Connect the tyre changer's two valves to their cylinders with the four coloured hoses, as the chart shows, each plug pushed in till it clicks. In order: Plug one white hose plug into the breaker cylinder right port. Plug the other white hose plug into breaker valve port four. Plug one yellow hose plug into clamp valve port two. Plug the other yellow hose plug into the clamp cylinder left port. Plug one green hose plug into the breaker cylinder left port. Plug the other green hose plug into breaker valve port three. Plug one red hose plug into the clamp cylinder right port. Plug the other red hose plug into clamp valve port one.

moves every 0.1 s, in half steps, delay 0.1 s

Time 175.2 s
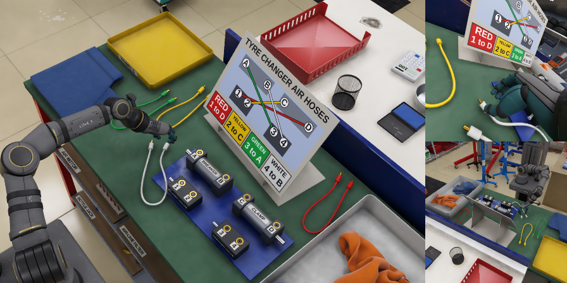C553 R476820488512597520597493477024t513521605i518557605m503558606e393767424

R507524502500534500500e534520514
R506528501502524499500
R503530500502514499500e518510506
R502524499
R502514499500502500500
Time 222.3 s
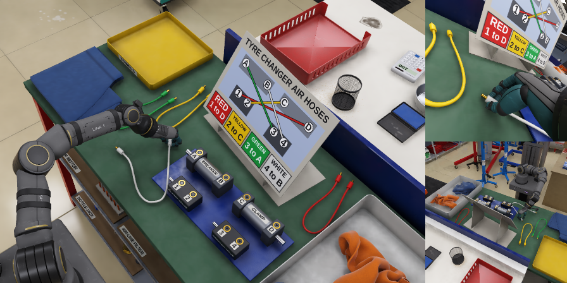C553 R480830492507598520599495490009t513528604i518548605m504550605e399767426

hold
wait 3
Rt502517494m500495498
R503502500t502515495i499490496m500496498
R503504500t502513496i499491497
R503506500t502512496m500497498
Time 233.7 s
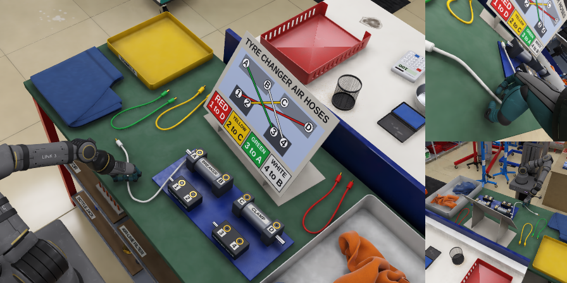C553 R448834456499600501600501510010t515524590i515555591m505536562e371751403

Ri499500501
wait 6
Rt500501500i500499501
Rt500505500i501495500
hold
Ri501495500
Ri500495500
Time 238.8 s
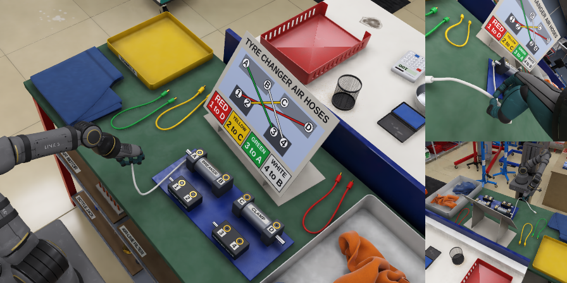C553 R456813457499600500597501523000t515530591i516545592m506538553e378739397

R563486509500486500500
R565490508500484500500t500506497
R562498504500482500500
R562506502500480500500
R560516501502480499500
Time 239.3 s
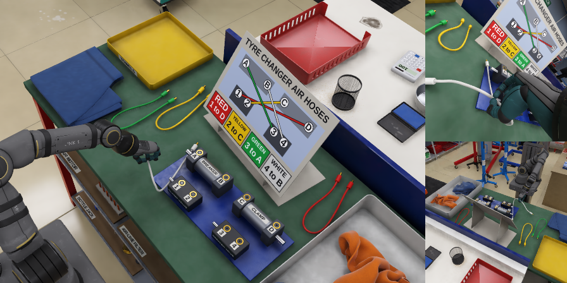C553 R468812459499600499594501534000t515530591i516545592m506538553e389735400

R559522497502478499500
R552522498502482499500
R542520498500484500500
R529514498
hold
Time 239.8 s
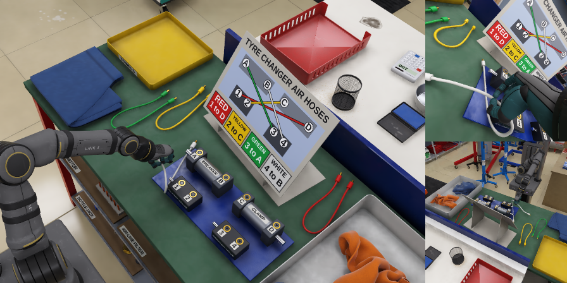C553 R477816459500600499589501545000t515530591i516545592m506538553e400732401

hold
hold
hold
R508496494502498499500
R514492489
R524488479501496502500
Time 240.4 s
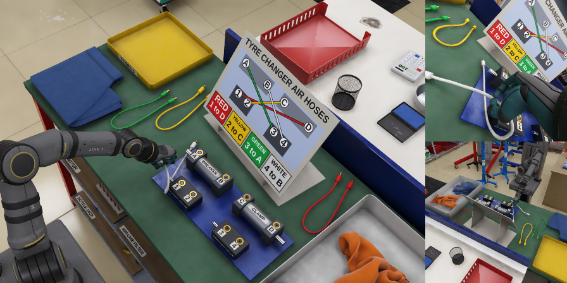C553 R478816458500600499589501546000t515530591i516545592m506538553e402732401

R533484471501496502500
R540486466501496502500
R540490463500496500500
R537496460500496500500
R537502456
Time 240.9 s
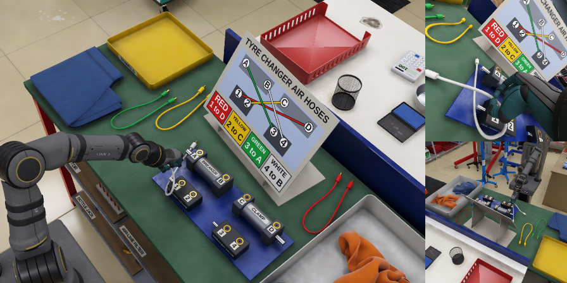C553 R484814453499600500588501548000t515530591i516545592m506538553e408728397

R532510454
R532518454
R528528458
R524534466
R517534476
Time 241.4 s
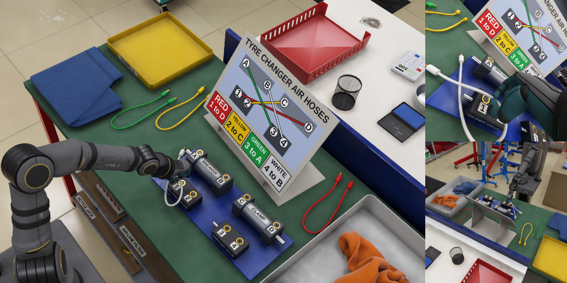C553 R490817444500600500587500549000t515530591i516545592m506538553e414726394

R512532486
hold
hold
R502504499
hold
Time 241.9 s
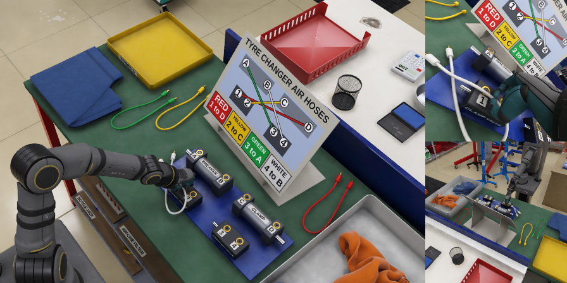C553 R492821442500600500587501549000t515530591i516545592m506538553e417727394

hold
hold
hold
hold
Ri501495497
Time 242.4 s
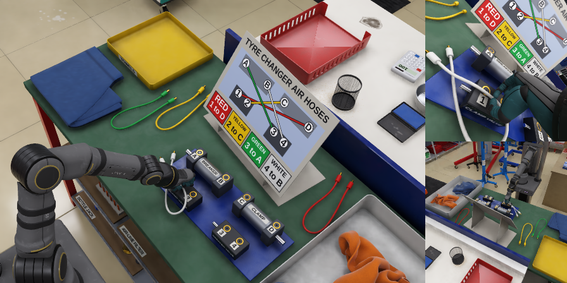C553 R492822442500600500587501549000t515530591i516545592m506538553e417727394

Rt500501498i500500498m500500502
Rt499495499i499508499m500499506
Rt499491500i498512500m500500507
Rt499491500i498512500m500500506
Ri499507500m500500504
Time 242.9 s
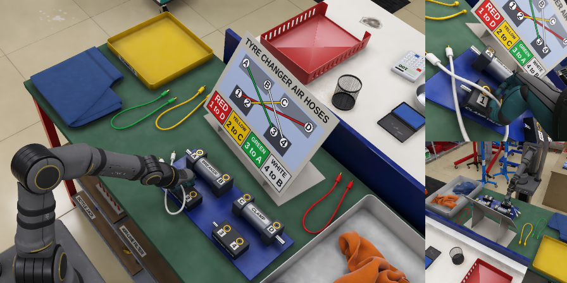C553 R492822442500600500587501549011t514523591i514556592m506537560e417727394

Rt500498500i500502500
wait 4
R502498499
R500492500
R500482503
R495470507
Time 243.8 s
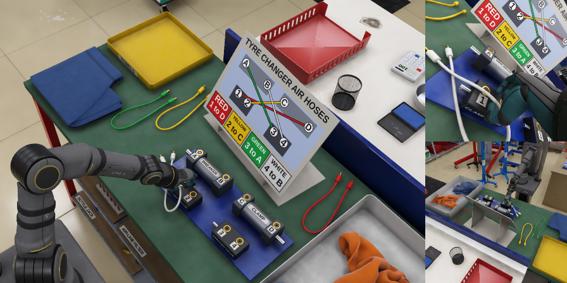C553 R492821442500600500587500549014t514521591i514558592m506537562e417727394

R490458516
R483452524
R473454534
R464462541
R458472546
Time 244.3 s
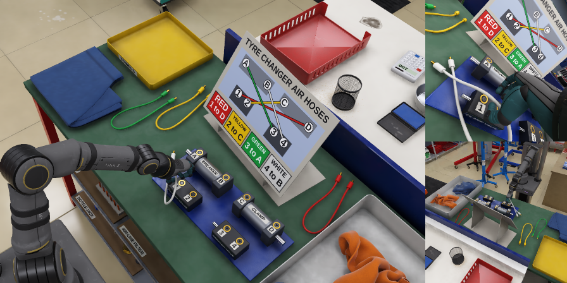C553 R489813446499600500587500549014t514521591i514558592m506537562e412726393

R454480552
R453486553
R454490552
R462494545
R469496535
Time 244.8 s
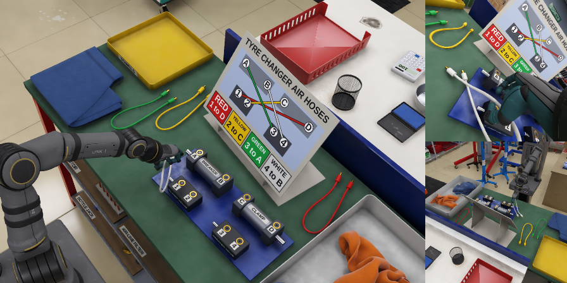C553 R479810457500600500587501549014t514521591i514558592m506537562e403729397

R482498522
hold
hold
hold
hold
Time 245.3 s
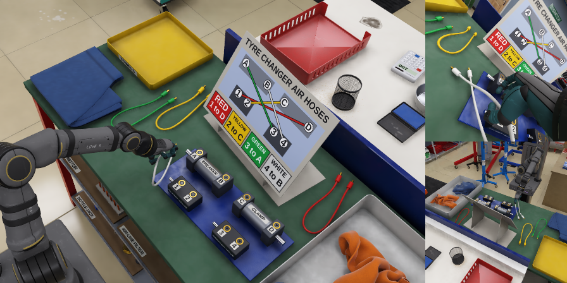C553 R477810460500600500587501549014t514521591i514558592m506537562e401730398

hold
Rt506503501i499505502m500500502
Rt525515501i499522507m499502518
Rt538531494i501545502m497532541
Rt535545482i507549492m498577531
Rt515550471i507535486m499584506
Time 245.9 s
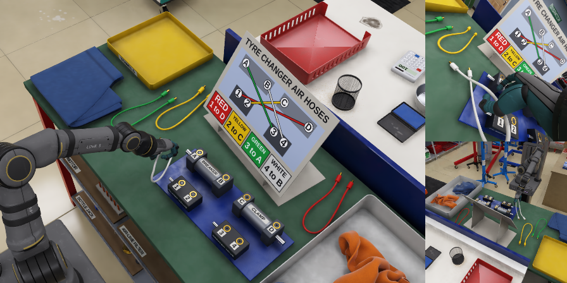C553 R477810460500600500587501549019t546540591i514591598m503551596e401730398

Rt493540475i507516490
Rt490522485i504507494
Rt492508495i502499500m501504496
Rt498501501i499483508m501490506
Rt502497503i498464509m501469510
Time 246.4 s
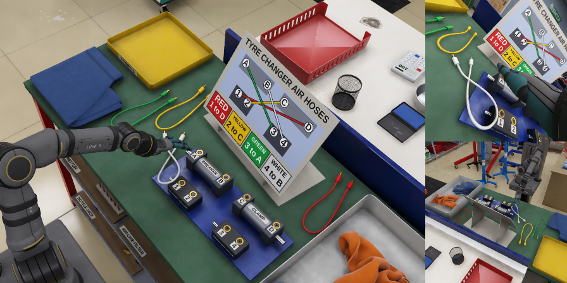C553 R477810460500600500587500549022t550586562i522616585m503624591e401730398

Rt504495504i498461502m500458506
Rt505496502i499471495m500461496
Rt503497502m500478494
Ri500494497
Rm500497498
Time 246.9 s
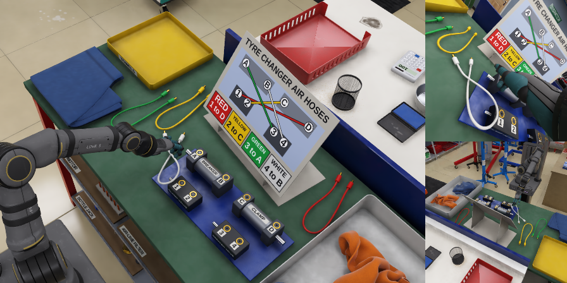C553 R477810460500600500587500549000t554581566i520570589m504574596e401730398

hold
Rt503496502i499501503m500498498
Rt510477515i498506511m500492497
Rt502450530i495514515m500476487
Rt475429534i494517511m501471477
Rt455435523i495510505m501477477
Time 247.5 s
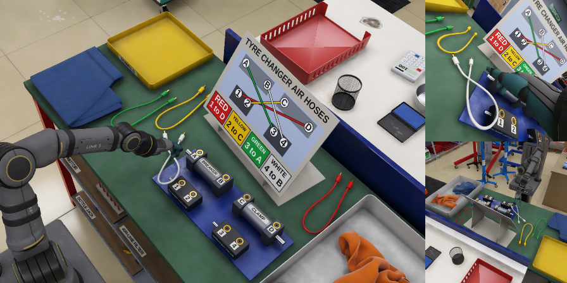C553 R477810460500600500587500549000t563560582i517576600m504560589e401730398

Rt457454507i498506500m501489485
Rt475475498m500497493
Rm500498495
Rt495495499
hold
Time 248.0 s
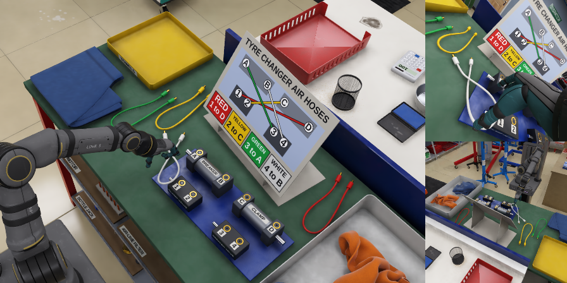C553 R477810460500600500587501549060t516491604i513589604m505538565e401730398

hold
Rm500500499
R503500500t500504501i500493501
R506500513500504500500t500509501i500487495
R510500528500508500500t500512497i500483489
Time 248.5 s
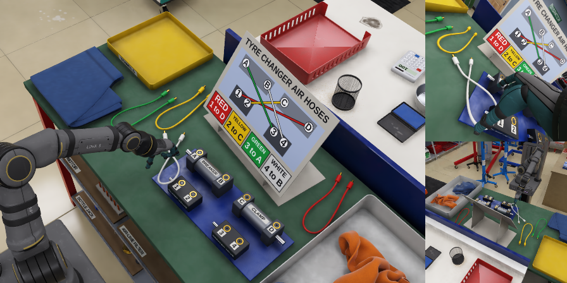C553 R477810460500600500587501549055t513492604i513581604m505537562e401730399

R512502551500514500500t500511494i500487488
R515506570499518498500t500509492i500490492e498552565
R513510584499522498500i501490497
R512516590499526498500i501491499
R508522591497530500500t499500490i501495500
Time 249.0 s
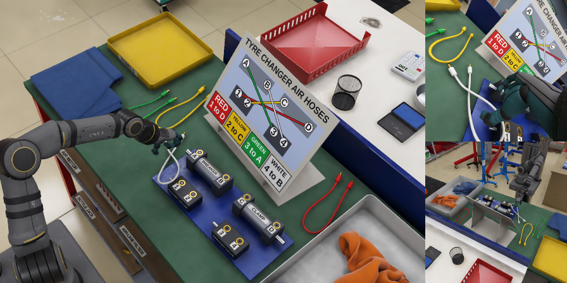C553 R479811473500600499593500538030t513507598i514561592m505537562e400740411

R505528590497532500500t500508493i500495500
R499536582497536500500t501510495i501496500
R493546572499536498500t501510497
R487560554499528498500t501509499i500498500
R484570541t500502500i500497499
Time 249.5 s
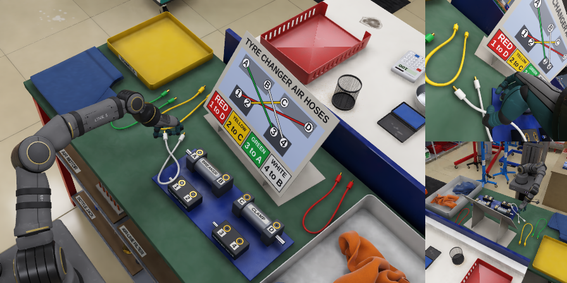C553 R479818489500600497599500516016t514518591i515556592m505537562e403759424

R484568525t500506498i501490496m500500498
R488556514t500501500i499500500m501500500
R493536508t501503500i500503501m500500501
Ri499505502
hold
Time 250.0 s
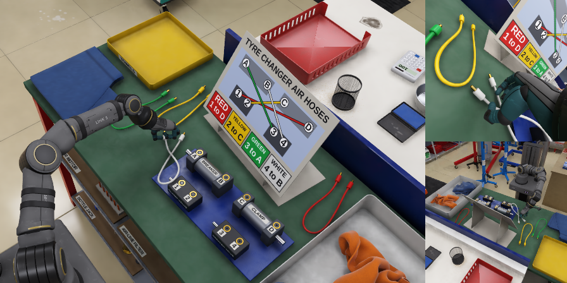C553 R476828492500600496599500513011t514522590i515554591m505537562e403765426

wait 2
R502500499
R499502498
R499506498
R497510500500502500500
R497514500
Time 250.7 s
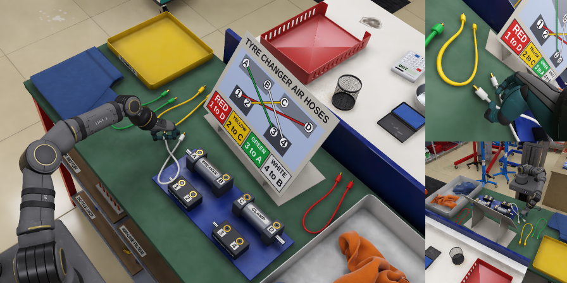C553 R476829492500600497599500513010t515523590i514555592m505537563e403766426

R498514501498504501500
R500514500
R502514499
R502514499
R502512499
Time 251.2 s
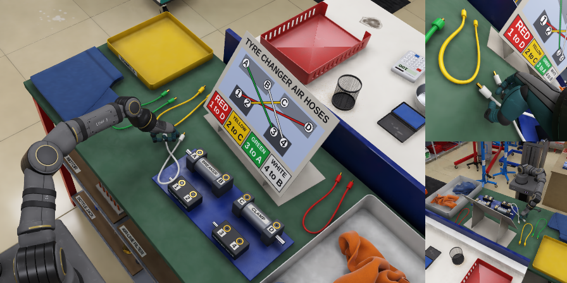C553 R476832492500600496599501511010t515523590i514555592m505537563e403768427

hold
R500504500
hold
hold
R502500499
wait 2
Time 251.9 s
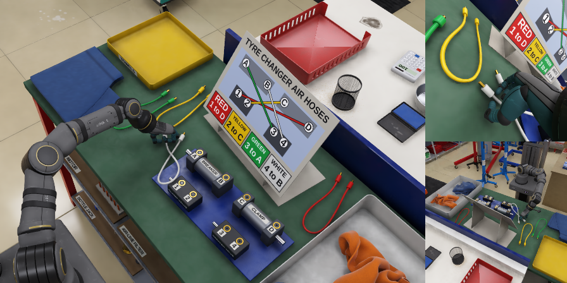C553 R476833493500600496599501511010t515523590i514555592m505537563e403769427

Rt500504500i501495500
Rt500505500
Ri501495500
Ri500495500
Ri500495500
Rt500501500i501495500
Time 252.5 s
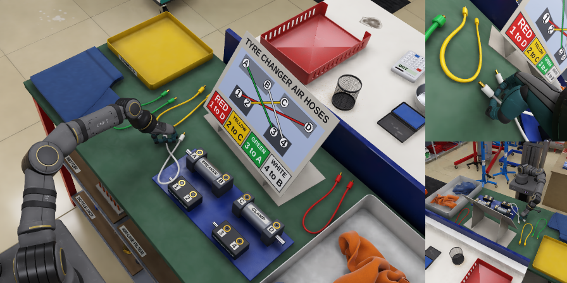C553 R476833493500600496599501511002t515528590i515549592m505537563e404769427

Rt500503500i501495499
Rt500504500i501495499
Rt500504500i500495499
Rt500505500
Rt500501499i500498499
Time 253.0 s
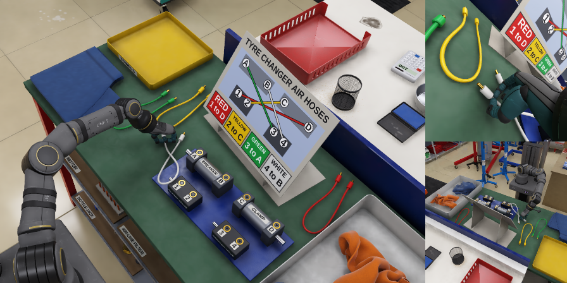C553 R476833493500600496599501511000t515530591i516545593m505537563e404769427

Rt500504497i501495496m500500499
Rt501507496i502493495m500500497
Rt501508496i502492495
Rm500500497
Rm500500497
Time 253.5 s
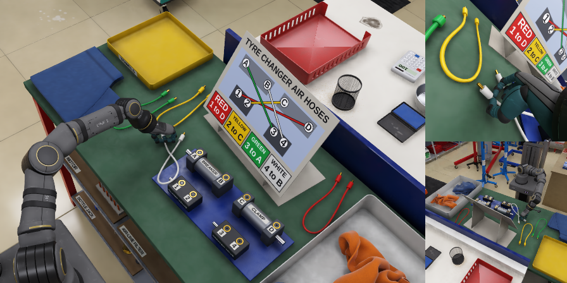C553 R476833493500600496599501511000t516530591i519544593m505537560e404769427

Rt499507497i497493496
Rt499505498i497495497m500500497
Ri498495497
Rm500500498
Rm500501498
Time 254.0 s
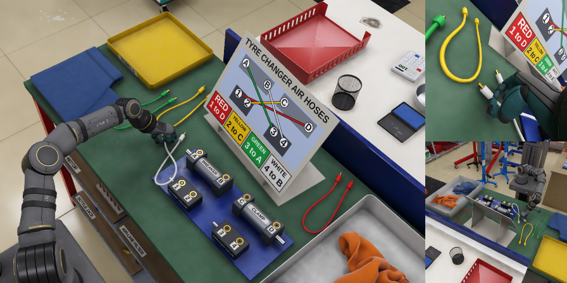C553 R476833493500600496599501511000t515530591i516544593m505537556e404769427

hold
Rt500506497
R500494497
R500484497i501494496
R502470496503504495500
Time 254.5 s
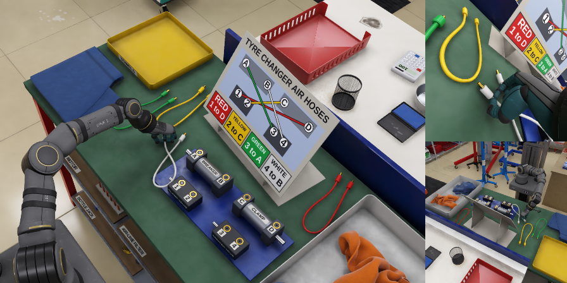C553 R476833492500600496599501511000t515530591i516544593m505538554e404769427

R508454491510510487500
R516446485518516481500m500500499
R527444476521520475500
R536446469523522474500
R541448465522522473500t501507497
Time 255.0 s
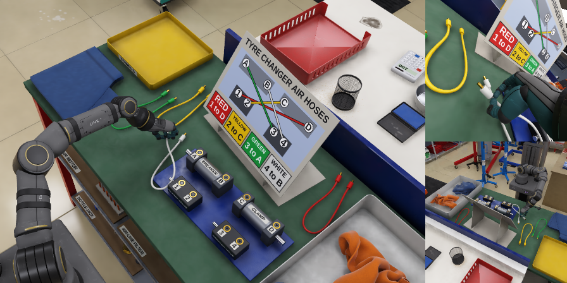C553 R479823490511599506599489501000t515530591i516544593m505538553e397766425

R541450465519522470500i502493496
R537450466515522468500e465516494
R534452466511522466500e469520496
R530454466507524464500t500507496e475520497
R528456465507524464500
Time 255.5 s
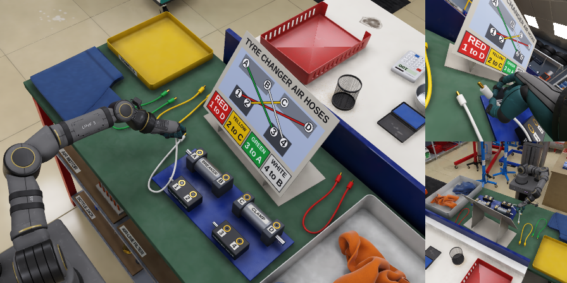C553 R487814483533594512594469485000t516530591i519544593m505538553e391769424

R526458465504524463500t499506497i498494496e482526499
R522462467504522466500
R517468474505518471500t499504498i498496497m500500501e490522500
R514476482504514479500m500500502
R509486488
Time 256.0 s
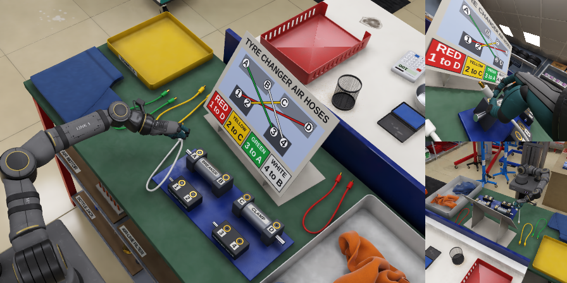C553 R491807478554584509582451471000t515530591i517544593m505538554e388773424

hold
R503496498500502497500t500505498i500495497m500499501
hold
R502498499
hold
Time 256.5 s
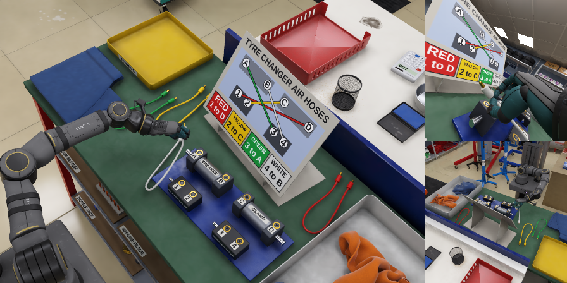C553 R492806477556582508580449469000t515530591i516544593m505537556e388774424

hold
R508494491498504497500m500501499
R516486485494508492500e508500504
R526474475489516486500t500506497e518500506
R532464467487522480500i501494496e526500510
R537460463484526477500m500500499
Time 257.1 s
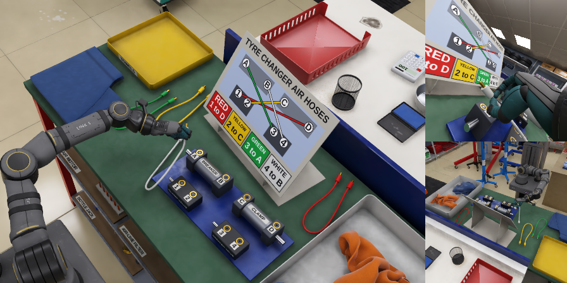C553 R494804475559581504577445468000t515530591i516544593m505538555e389774425

R540458461483528475500e538506513
R540460463483530475500e544508514
R538462465483530475500e550506514
R536466469482530474500m500500499e554510513
R534472468480528475500
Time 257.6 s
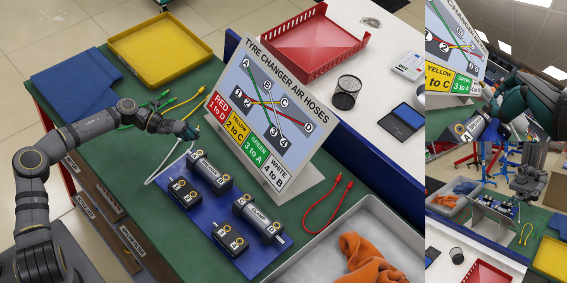C553 R501796468570570484561431462000t515530591i516544593m505538554e396775427

R532476472477524480500e553510509
R529478475473520485500t501507497e551504506
R528480478468514495500i502493496
R528482478463510501500e537488501
R527484479461508505500e533484500
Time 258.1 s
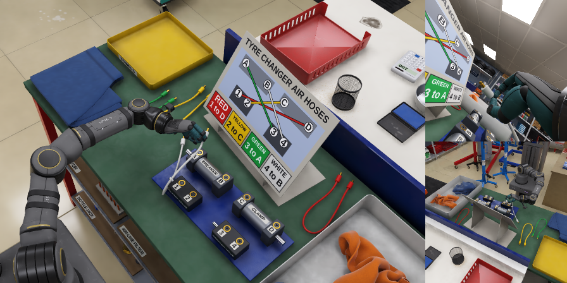C553 R508790461573556461545417467000t516530591i518544593m505538553e407776429

R528484480461506508500e532480498
R525486483459506509500t499505498i497495497e529484498
R525486483459506509500t499504498i497496497m500500501
R525488483459506509500m500500502
R523490484459506509500i500495497
